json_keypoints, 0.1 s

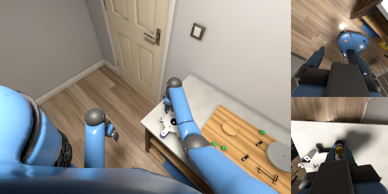R 570 19 59, 0 0 -100, 98 -22 0, 32. L 264 287 110, 0 0 -100, 0 -100 0, 94. Base. Camera 98 22 836, 53 17 -83, 31 -95 0
{"right": {"points": [569.9, 19.6, 179.2, 544.9, 24.7, 59.1, 595.3, 13.4, 59.3]}, "left": {"points": [263.7, 286.7, 230.0, 263.7, 229.9, 109.9, 263.8, 343.9, 110.1]}, "base": [0.0, 0.0, 0.000]}

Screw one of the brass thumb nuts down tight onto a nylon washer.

{"right": {"points": [569.9, 19.3, 179.4, 545.2, 12.4, 59.4, 595.2, 25.6, 59.4]}, "left": {"points": [263.6, 286.6, 230.0, 263.6, 229.9, 109.9, 263.7, 343.9, 110.2]}, "base": [0.1, 0.1, 0.000]}
